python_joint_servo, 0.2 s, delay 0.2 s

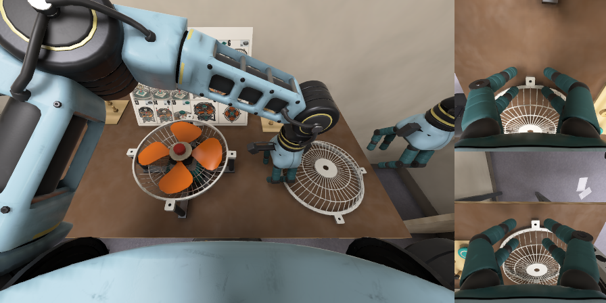R joints 131 102 -116 119 -90 106 19, 343 -441 81, 0 1 -100, -100 -2 0, 41, tips 19 -29 131, 19 28 130, -19 28 131, -19 -28 131. L joints 119 -12 -107 92 -60 69 96, 314 -137 51, 0 1 -100, 100 4 0, 40, tips 18 28 131, 19 -28 131, -19 -28 131, -19 27 131. Torso joints 578. Base. Head 0 57. Camera 122 -3 444, 54 0 -84, 0 -100 0
right.servo_j([2.294, 1.772, -2.030, 2.078, -1.562, 1.854, 0.324])
right.gripper.move(0.041)
right.move_thumb(0.019, -0.029, 0.131)
right.move_index(0.019, 0.028, 0.130)
right.move_middle(-0.019, 0.028, 0.131)
right.move_ring(-0.019, -0.028, 0.131)
left.servo_j([2.082, -0.202, -1.861, 1.597, -1.041, 1.211, 1.668])
left.gripper.move(0.040)
left.move_thumb(0.018, 0.028, 0.131)
left.move_index(0.019, -0.028, 0.131)
left.move_middle(-0.019, -0.028, 0.131)
left.move_ring(-0.019, 0.027, 0.131)
torso.move(0.578)
base.move(0.000, 0.000, 0.000)
head.move(0.001, 1.000)

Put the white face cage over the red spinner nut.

right.servo_j([2.223, 1.858, -2.052, 2.119, -1.645, 1.791, 0.250])
left.servo_j([2.075, -0.206, -1.872, 1.601, -1.052, 1.192, 1.675])
left.move_index(0.019, -0.027, 0.131)
left.move_ring(-0.019, 0.028, 0.131)
